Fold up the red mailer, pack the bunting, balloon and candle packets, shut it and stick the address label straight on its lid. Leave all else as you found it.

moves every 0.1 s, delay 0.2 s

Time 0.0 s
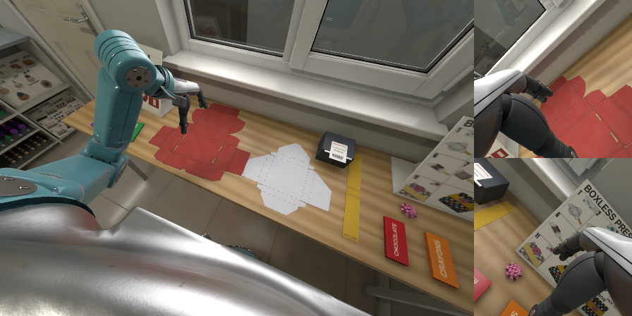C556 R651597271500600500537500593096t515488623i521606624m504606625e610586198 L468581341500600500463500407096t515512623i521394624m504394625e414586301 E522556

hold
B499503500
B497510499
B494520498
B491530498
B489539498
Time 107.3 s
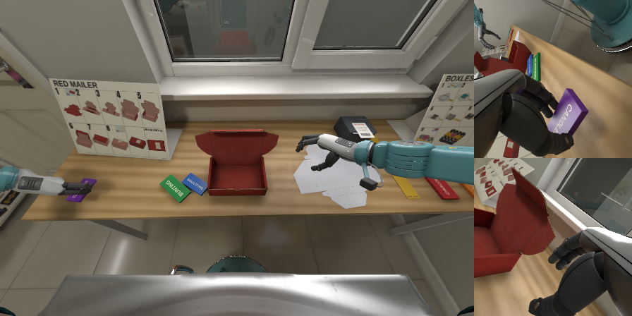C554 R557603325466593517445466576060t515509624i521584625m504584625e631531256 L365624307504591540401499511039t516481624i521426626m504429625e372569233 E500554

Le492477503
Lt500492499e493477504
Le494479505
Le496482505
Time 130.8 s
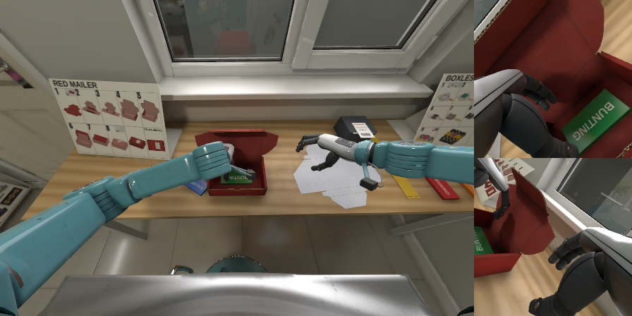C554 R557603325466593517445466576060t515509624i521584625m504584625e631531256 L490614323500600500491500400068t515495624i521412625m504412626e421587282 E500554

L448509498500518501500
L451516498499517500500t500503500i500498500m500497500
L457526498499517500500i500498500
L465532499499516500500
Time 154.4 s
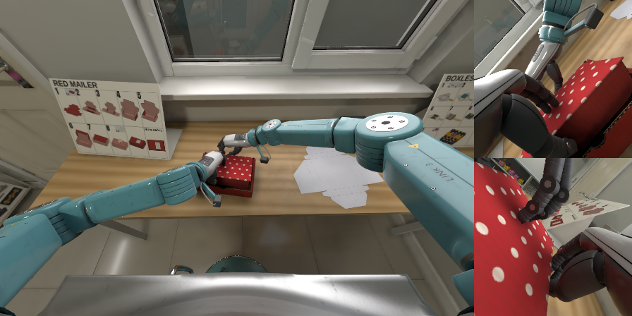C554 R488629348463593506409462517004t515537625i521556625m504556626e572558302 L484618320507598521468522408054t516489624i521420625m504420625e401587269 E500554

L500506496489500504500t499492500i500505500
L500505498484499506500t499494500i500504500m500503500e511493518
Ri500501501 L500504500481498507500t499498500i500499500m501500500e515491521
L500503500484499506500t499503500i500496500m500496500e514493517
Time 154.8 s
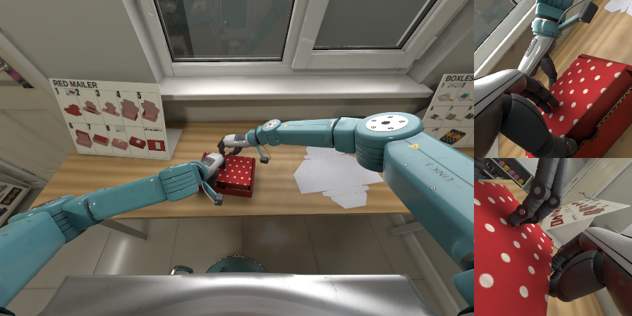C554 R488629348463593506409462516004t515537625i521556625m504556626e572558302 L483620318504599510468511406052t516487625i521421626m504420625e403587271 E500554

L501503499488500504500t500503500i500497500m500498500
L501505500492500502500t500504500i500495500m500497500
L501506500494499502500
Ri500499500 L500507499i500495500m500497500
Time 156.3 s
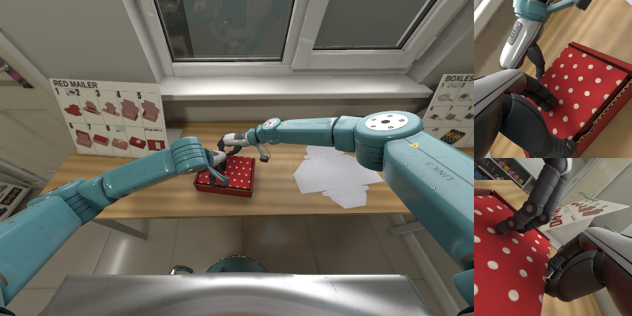C554 R488628349463593506409462516004t515537625i521556625m504556626e572557302 L483620318496599486470486406060t515489625i522413626m504415626e409584279 E500554

R538465475500506500500 L479480502508513495500t500497500i499502500m500505499
R539469469499509501500t500498500i500503501m500503500 L467483503511520491500t500497500i500502500m500505500
R537475466499512501500 L457487503514526487500i500502500m500504500
R531482468499513501500t500496500i500505500m500505500 L456490502514527485500t500497500i500505500m500505500
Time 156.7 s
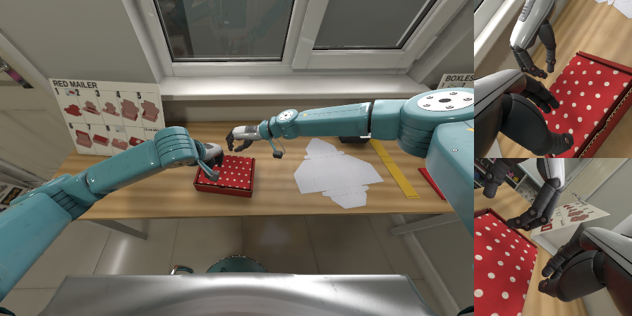C554 R499615344464593509410463521004t515537625i521556625m504556626e588544300 L479611318498600493460493409042t516479624i521424625m504420625e402580278 E500554

R522489474498512502500t500495500i500505500m500505500 L464492502511522486500t500496500i500505500m500505500
R517494479498510502500 L471494503508518488500t500496500i500505500m500505500
R515495481499509501500t500497500 L473496503506516489500t500496500i500505500m500504500e480477476
R514494482499509501500 L472497503506516490500t500495499i500504499m500501500e487487479
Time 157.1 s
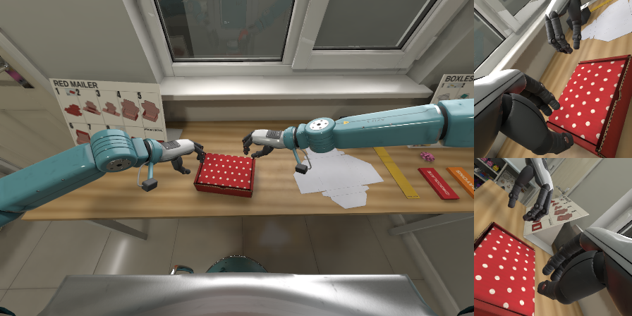C554 R512606331464592515416461538012t515533625i521561625m504561625e607536290 L463606320517598509432518429038t515479625i521426625m504426625e378567259 E500554

R515495478498511502500t500498500i500502500m500502500 L475496503506514491500t500488497i500507498m500503499e493496484
R523497463497517505500t500493500i500506500m500506500 L486497503504508494500t500498500i500501500m500501500e497500491
R528498453496520507500t500494500 Lt500496499i500503500m500502500e500501498
R519498467497514506500 L501500499t500506501i500497501m500500501
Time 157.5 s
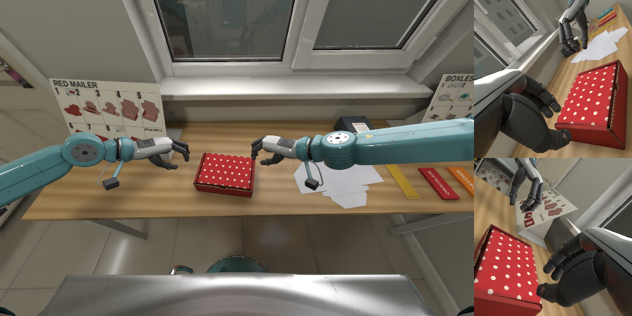C554 R519604323464592518424460551018t515531625i521563626m504563626e616536282 L453604321534593512422535449027t516473624i521432624m504429625e371560250 E500554

R506499488m500502500
R499501500500500500500
hold
L501500499500501500500
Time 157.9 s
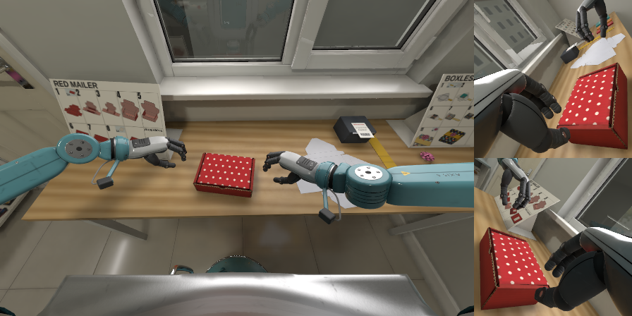C554 R526603310461590522438457566029t515525625i521569626m504569626e625543268 L451604322536593512421537451027t515473624i521432625m504430625e371561250 E500554

hold
R504500505500501500500t500499500i500501500
R520498522501504500500
R536496537502507500500m500501500
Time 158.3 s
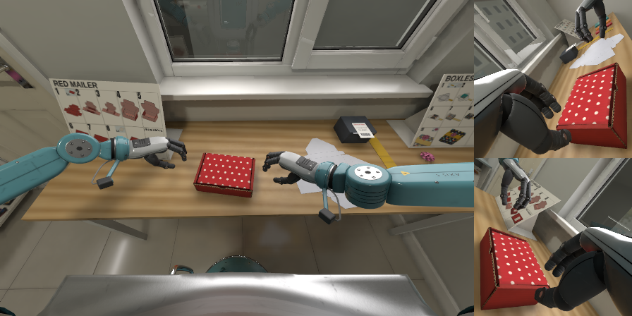C554 R526603310462590522438457566029t515525625i521569626m504569626e625543268 L452604321536593512421537452029t515475624i521431625m504430625e371561250 E500554

R546496542503509501500
R550497542503510501500t500499500
R551498541503510500500
R550499541503510500500i500501500
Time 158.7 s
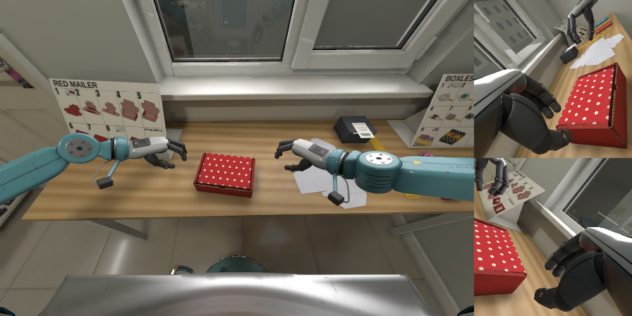C554 R539602323463589528444455570031t515524624i521570626m504570626e629541261 L452604321536593512421537452030t515475624i521431625m504430625e371561250 E500554

R551500538503511500500
R553500535503512500500t500499500m500501500
R556501533503512500500
R559502531504512499500i500501500
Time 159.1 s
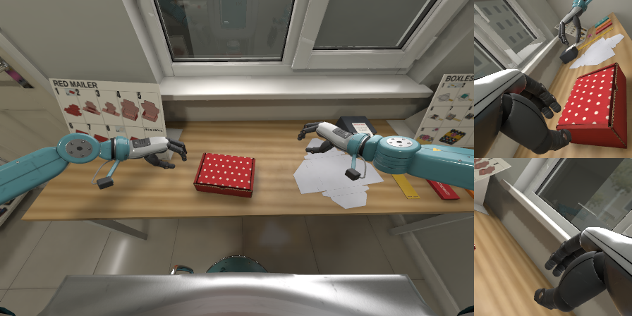C554 R561601341468587536455452575032t515523624i521570626m504570626e631542256 L452604321536593512421537451030t515475624i521431625m504430625e371561250 E500554

R561503526504513499500
R560504520504514499500
R557505514504513499500
R554505509504513499500
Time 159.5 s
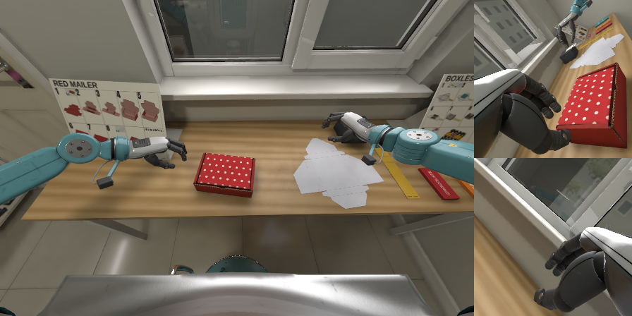C554 R586602354475585546469448580034t515523624i521571626m504571626e632547252 L452604321536593512421537451030t515475624i521431625m504430625e371561250 E500554

R553507504504513499500t500499500m500501500
R555509500504513499500
R556511495504513499500i500501500
R557511489504514498500
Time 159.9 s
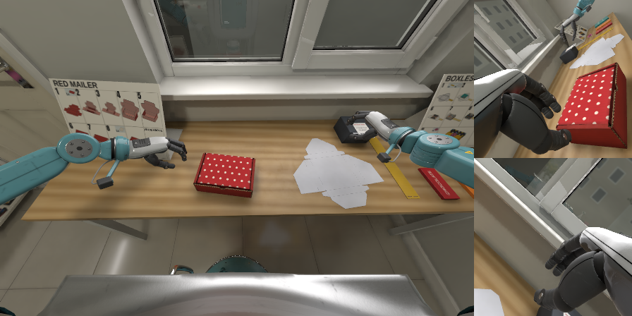C554 R610604359486583554483444581034t515523624i521571626m504571626e632554246 L452604321536592512421537452030t515475624i521431625m504430625e371561250 E500554

R548509487503513498500
R526504492
hold
hold
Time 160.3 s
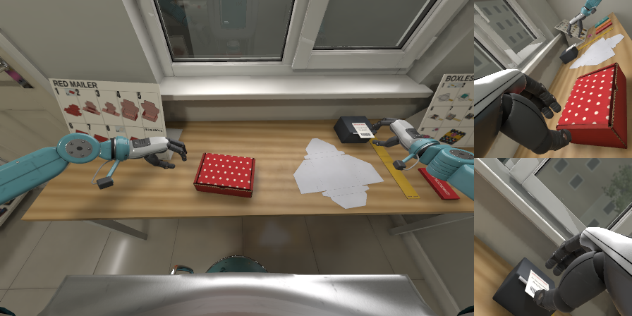C554 R633609355498580559497441580035t515522624i521572626m504572626e630563239 L452604321536592512421537452030t515475624i521431625m504430625e371561250 E500554

R499500500
hold
R500502501501500500500
R502518504507500500500
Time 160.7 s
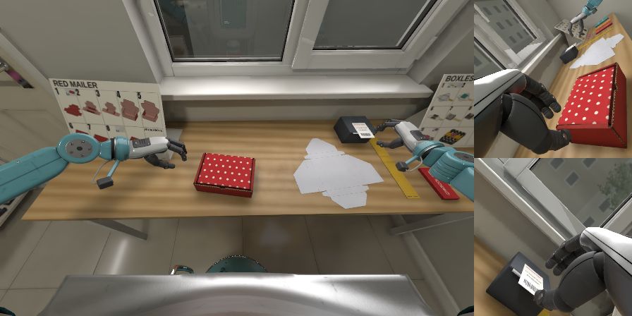C554 R635609354499580560499440580035t515522624i521572626m504572626e630564239 L452604321536593512421537451030t515475624i521431625m504430625e371561250 E500554

R506538506513500500500e460567507
R506539509511501500500
R503521515506501500500
R500505520
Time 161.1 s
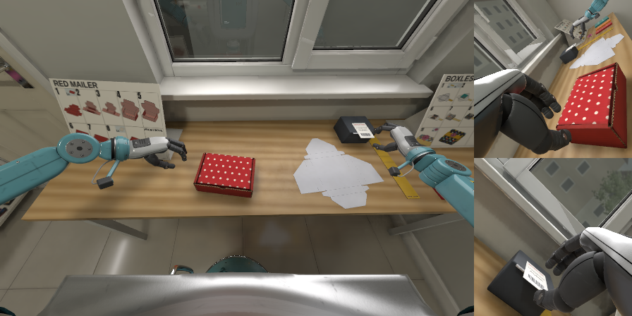C554 R637616356499574567498433574035t515522624i521572626m504572626e622578240 L452604322536593512421537452030t515475624i521431625m504430625e371561250 E500554

R499500522
R499499517
hold
R499500501
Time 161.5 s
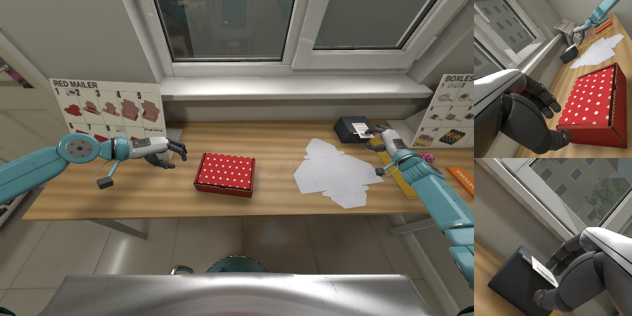C554 R637621364499571571499429571035t515522624i521572626m504572626e615585250 L452604322536593512421537452030t515475624i521431625m504430625e371561250 E500554

Rt501502500i500497500m500498500
Rt501505500i500493500m500494500
hold
Rt500505500i500493500m500494500
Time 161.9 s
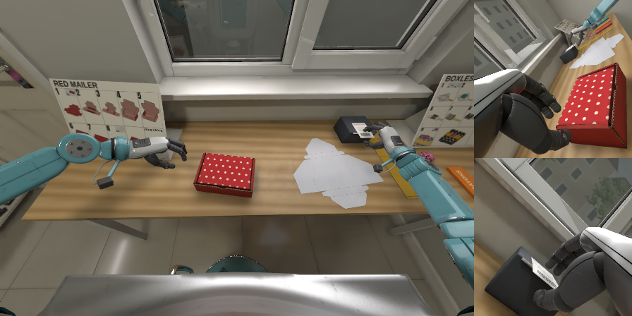C554 R637621366499571571499429571035t515522624i521572626m504572626e614584252 L452604322536593512421537452030t515475624i521431625m504430625e371561250 E500554

Rt500504500i500493500m500494500
Rt500504500i500493500m500494500
Rt500504500i500493499m500494499
Rt500504500i500493499m500494499
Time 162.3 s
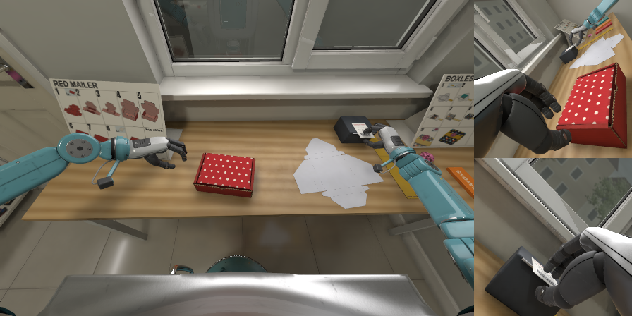C554 R637621366499571571499429571021t515528624i521563626m504565626e614584252 L452604322536593512421537452030t515475624i521431625m504430625e371561250 E500554

Rt500505500i500494500m500494500
Rt500505500i500495500
Rt500505500m500495500
Rt500506500i500500499m500500499
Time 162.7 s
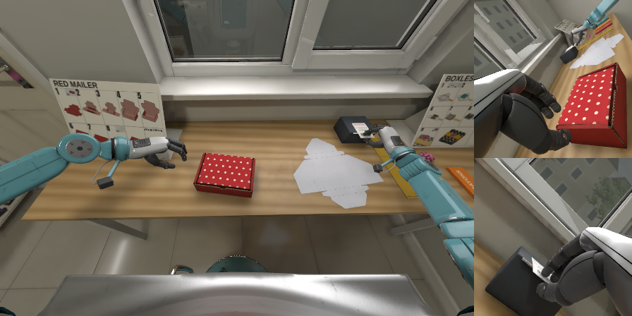C554 R637621366499571571499429571009t516533624i521555626m504557625e614584252 L452604322536593512421537452030t515475624i521431625m504430625e371561250 E500554

Rt500503499i499497499m500498499
Rt500508497i499494498m500497498
hold
hold
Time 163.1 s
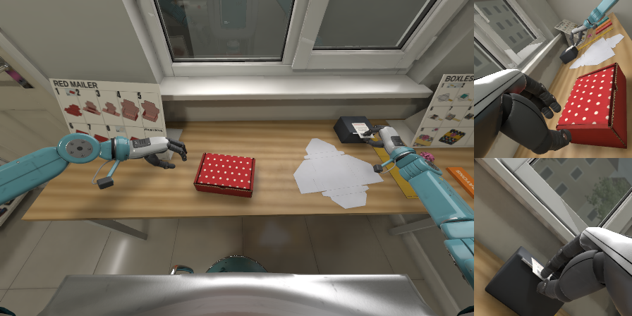C554 R637621366499571571499429571006t516535625i521554625m504556625e614584252 L452604322536593512421537452030t515475624i521431625m504430625e371561250 E500554

hold
R501498499500500500500
R501494498t500507498m501497499
R501489496t500507498i500494498
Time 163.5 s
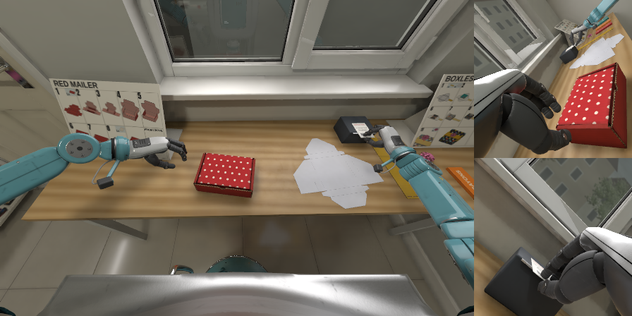C554 R637621366499570571499429570003t515535624i521552625m504555625e614584252 L452604322536593512421537452030t515475624i521431625m504430625e371561250 E500554

R502483493t500506498i499492497m500498499 L500499500
R502475490t501507498i499492497m500497499
R502469489t501507498m500497499
R501463489t501508497i500493497
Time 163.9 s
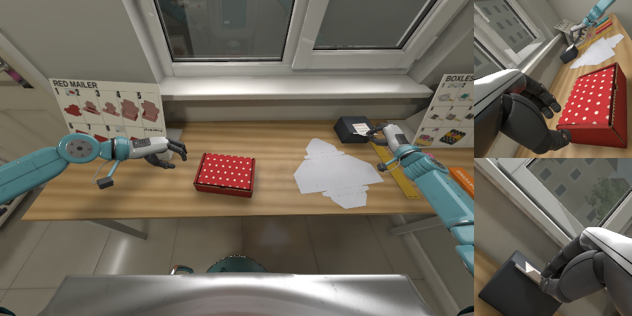C554 R637616364499571571499429571000t515539623i521550625m504553624e617582248 L452604322536593512421537452030t515475624i521431625m504430625e371561250 E500554

R500461491t502509497m500496498
R499474495
R499491498
hold
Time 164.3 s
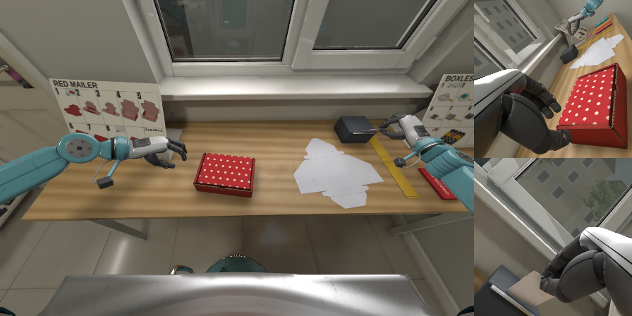C554 R638601360500571571499429571000t515539623i521550625m504552624e626572240 L452604322536592512421537452030t515475624i521431625m504430625e371561250 E500554

hold
hold
B497503497
B492514489
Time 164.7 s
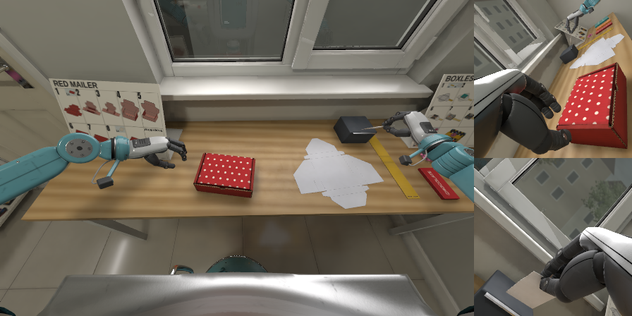C554 R637599359499571571499429571000t515539623i521550625m504552624e627570239 L452604322536593512421537451030t515475624i521431625m504430625e371561250 E500554

L499500499 B485528479
B480539471
B478543468
B480540470
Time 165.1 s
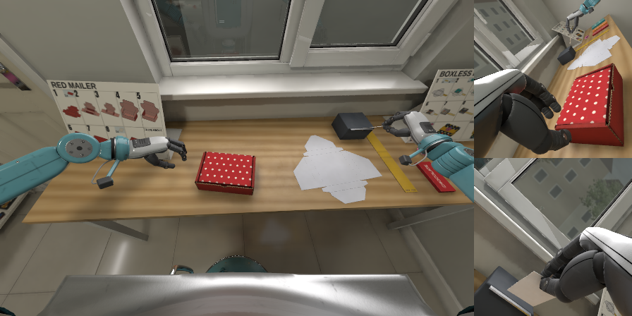C554 R637600359499571571499429571000t515539623i521550625m504552624e626570239 L451604321536593512421537451030t515475624i521431625m504430625e371561249 E500554

B485531476
R501501501 B492517486
hold
hold
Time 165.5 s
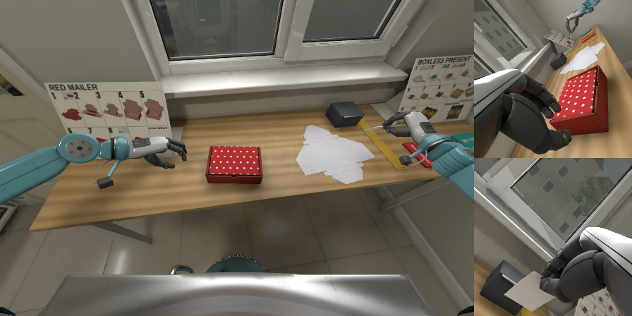C554 R638599359499570571499429570000t515539623i521550625m504552624e628570240 L452604322536592512421537452030t515475624i521431625m504430625e372561250 E500554

hold
hold
hold
hold
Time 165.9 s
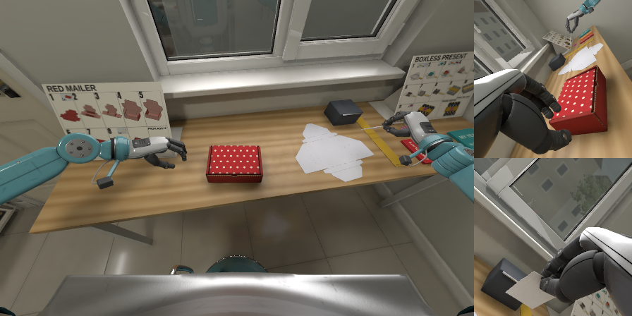C554 R637599359499571571499429571000t515539623i521550625m504552624e627570239 L451604322536593512421537451030t515475624i521431625m504430625e371561249 E500554

R479500485506497500500
R459498470511495501500t502508498i499493497
R450497464512495501500
R447496468511495500500
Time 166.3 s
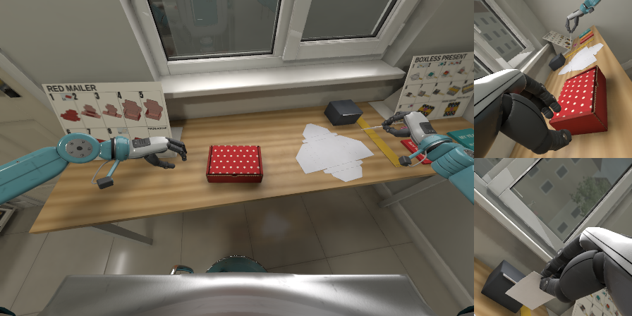C554 R634599357498568573498427568000t515539623i521550625m504552624e626573236 L452604321536593512421537451030t515475624i521431625m504430625e371561249 E500554

R444497472510496500500
R443498475508496501500i499492497m501496498
R442499479507497501500
R441499482506497501500
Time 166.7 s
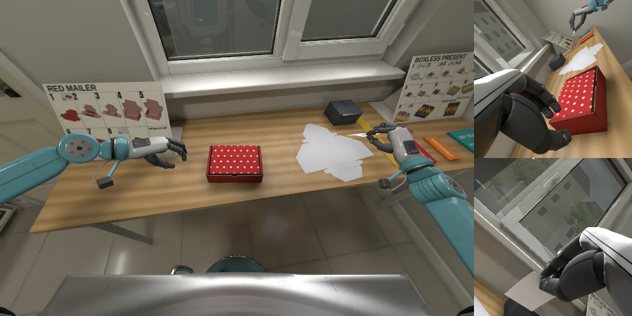C554 R612597344492556582494417556000t516539624i521550625m504552624e614588220 L452604322536593512421537452030t515475624i521431625m504430625e371561250 E500554

R439498483504498501500
R438498484502498501500
R438500488
R439503491501499500500 L502500502500501500500t500498501i500502501m500503500
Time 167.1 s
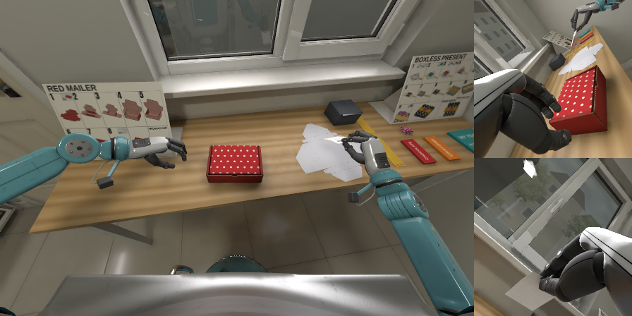C554 R586596336489549586494413549000t516539624i522549625m505551624e600598211 L452604322536593512421537451030t515475624i521431625m504430625e371561250 E500554

R439503493500500500500 L512501512501507500500t500498500i500501500m500501500
R438502494498500500500e465513501 L524503522502514501500t500494499i500504499m500503499
R439503497497501500500e467511505 L530504528502517501500t500496500i500505500m500504500
R440504498496501500500e462510507 L530505530503517501500t500498500i500502500m500501500
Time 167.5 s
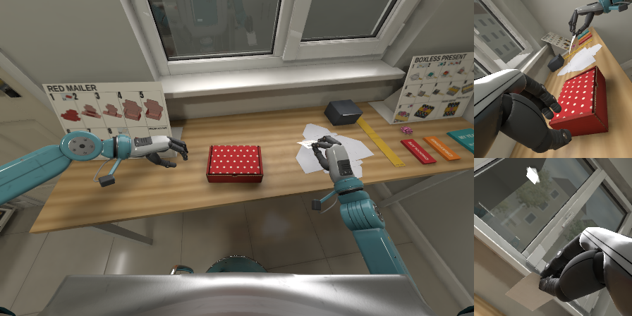C554 R560597331489548587494412548000t516539624i522549625m505551624e584605209 L454604324536592511419537455027t515474624i521432626m504432625e373564253 E500554

R438505500494502499500e454509508 L530504530503517501500t500496499i500503499m500501499
R440504501494502499500e458506512 L528504528503516501500t500498500i500503500m500504500
R462502501496501500500e488504515 L518503517502510500500t500497500i500504500
R486501500e521503518 L507501506i500502501
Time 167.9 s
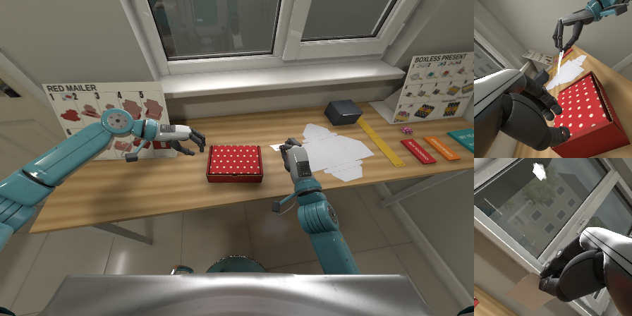C554 R534599330492553584494415553000t516539624i522549625m505551624e566609211 L466606336537593505410537478020t516470624i521436625m504434625e389573271 E500554

Re538501522 Lt499498500i500502500m500503500
Re541498525 Lt500497499i500502499m500501499
Re540496528 Lt499500500i500501500m500502500
Re537493530 Lt500499500i500501500m500501500
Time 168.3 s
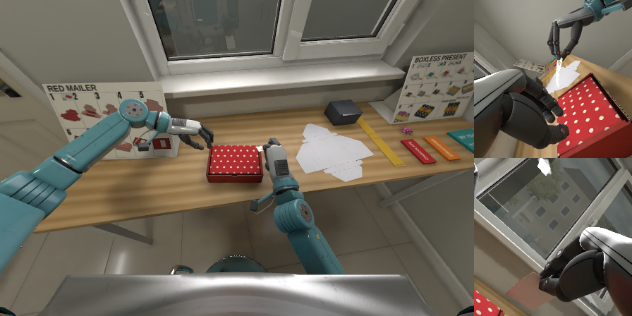C554 R524599330493556582495417556000t516539624i522549625m505551624e569610219 L471606340538593503408538487013t516467624i521439625m504439625e395574277 E500554

Re535491532 Lt500495499i500504499m500502500
Re532488534 Lt500500501i500500501m500501500
Re529486535 Lt500499500i500501500
Re525484535 Lt500496499i500503499m500502499
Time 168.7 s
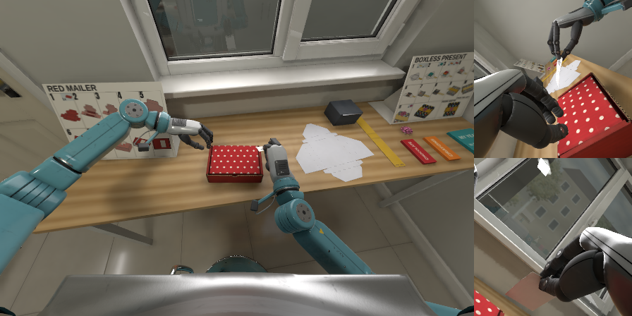C554 R524599330492556582495417556000t516539624i522549625m505551624e584608231 L471607340538593503408538487010t515465624i521441625m504440625e395574277 E500554

Re522483534 Lt500501500i500499500m500499500
Re518481534 Lt500502501
Re515480534
R498500501e510481533 L501501501500501500500t500501501i500501501m500501501
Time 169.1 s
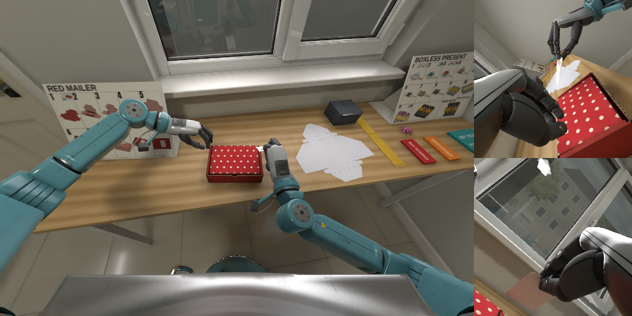C554 R524599330492556582495417556000t516539624i522549625m505551624e595601246 L471606340538593503408538487005t515463623i521444624m504442624e395574277 E500554

R479502503496502499500e484497530 L510504510501506501500t500498499i500501499m500500501
R454505507492504499500t502509497m500496498e451514527 L521507521502512501500t501493498i500505498m500502499
R439507510488505499500e430520523 L519505518501511500500t500499500i500501500m500501500
R440507511486506500500e427512523 L509502508t500496499i500503500m500502499
